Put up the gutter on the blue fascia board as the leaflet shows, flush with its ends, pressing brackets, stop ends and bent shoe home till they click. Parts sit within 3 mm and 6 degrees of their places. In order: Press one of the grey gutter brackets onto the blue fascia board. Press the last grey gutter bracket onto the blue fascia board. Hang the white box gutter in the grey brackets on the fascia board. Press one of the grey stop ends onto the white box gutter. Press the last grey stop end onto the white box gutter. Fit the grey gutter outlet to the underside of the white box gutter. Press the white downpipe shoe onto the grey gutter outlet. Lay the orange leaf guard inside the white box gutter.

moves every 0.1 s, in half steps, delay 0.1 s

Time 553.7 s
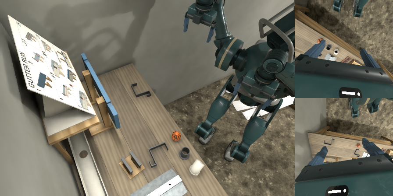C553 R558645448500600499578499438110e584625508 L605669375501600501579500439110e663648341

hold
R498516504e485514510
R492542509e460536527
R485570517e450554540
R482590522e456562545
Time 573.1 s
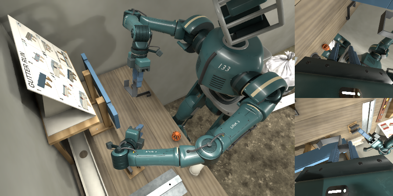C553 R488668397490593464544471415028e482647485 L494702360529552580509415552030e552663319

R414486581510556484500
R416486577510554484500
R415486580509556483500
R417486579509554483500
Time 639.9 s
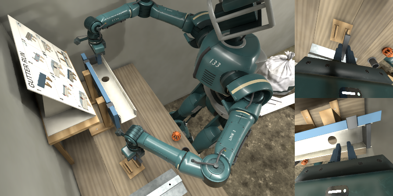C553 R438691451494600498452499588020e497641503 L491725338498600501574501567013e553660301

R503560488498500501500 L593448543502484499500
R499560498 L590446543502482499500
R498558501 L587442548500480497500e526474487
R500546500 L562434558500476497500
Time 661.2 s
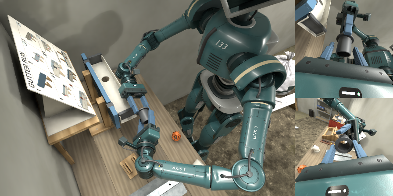C553 R496672362540513409427444460055e506676479 L500673359500516599555417513060e572649294

L500492459
R487500513506498508500 L507494435496498495510
R463502534514496524500 L521506424490494485500
R442502559523492538500 L542526434479490471500
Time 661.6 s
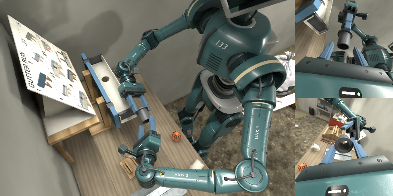C553 R495672363540518410430443458055e505675480 L501672350499517598552416515066e574648293

R431502578529488546500 L563548457469486458500
R432500585530486548500 L575560476465482449500
R437496591531484549500 L579564481463480447500
R441496596532480546500 L579564481462480449500
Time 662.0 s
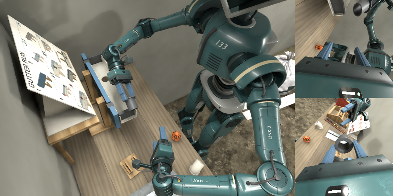C553 R481672379536547420455433440055e498662487 L514683341497539592521410539070e586643289

R440496599533476545500 L579564483462480449500
R442496597534474542500 L577564485460478450500
R443492599535472541500 L579564483459476451500
R443492599537472540500 L577564485460476453500
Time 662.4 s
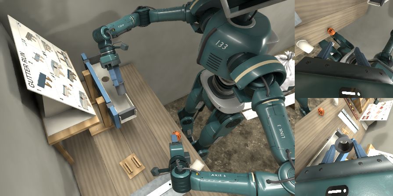C553 R469671400528575440488441420055e495649493 L531696338503564577482424563070e598638288

R440490599535472538500 L577564487458474454500
R439496600537468537500 L578566489457474455500
R442506600539466533500 L578564492455474456500
R445524598542464530500 L575562491456474458500
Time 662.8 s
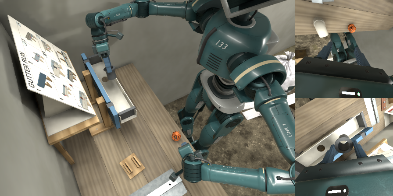C553 R456669421515593467521465409055e494638495 L547710335514581556449457575070e606635288

R449544594542464528500 L575562491456472458500
R456560573536470523500 L562562494463476466500
R465570543524480514500 L542562495474484477500
R478568517513490507500 L522548495487492487500
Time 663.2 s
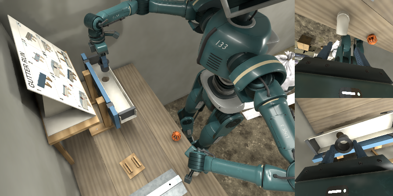C553 R446679439502600496545495411055e494634497 L561723334529589536429495570070e606637288

R488558502 L508524497495498494500
R496548498
R499542498
R500532500
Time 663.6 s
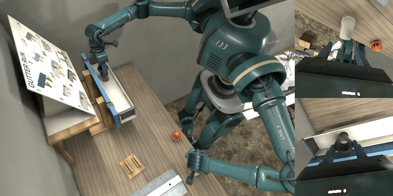C553 R444691439500600499548499412055e494639496 L563728333532589533428501569070e603639288

hold
R500502500
hold
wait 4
R504506502493498511500
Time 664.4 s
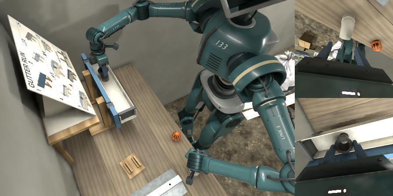C553 R444694440500600499548499412055e494641496 L563728333532589533428500569070e603639288

R508512504486498521500
R511516507484498525500e523506564
R508516504487500523500e522504554
R503514500491500515500e514508530 L500500500
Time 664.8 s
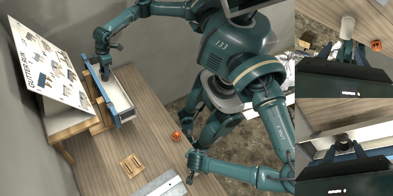C553 R445696440488599492549499413055e497642504 L563728333532589533428500569070e603639288

R502514499
R501508502
R505506503
R503506500502500496500
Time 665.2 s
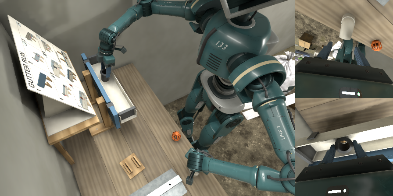C553 R446699440482598488549498413055e499643508 L563728333532589533428500569070e603639288

R497510500504500492500
R492514496509500485500
R491516495510500484500
R493508495507500489500
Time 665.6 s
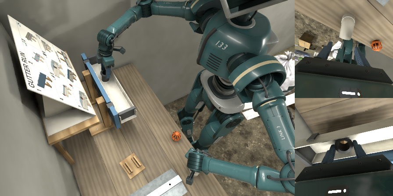C553 R445701440487599491549498413055e498644505 L563728333532589533428500569070e603639288

R499502498
hold
R500500500
hold
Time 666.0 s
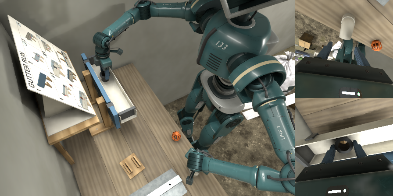C553 R445702440492599494549499413055e496644501 L563728333532589533428500569070e603639288

hold
hold
R497510500504500492500
R496518498507500487500
R498524497506500488500
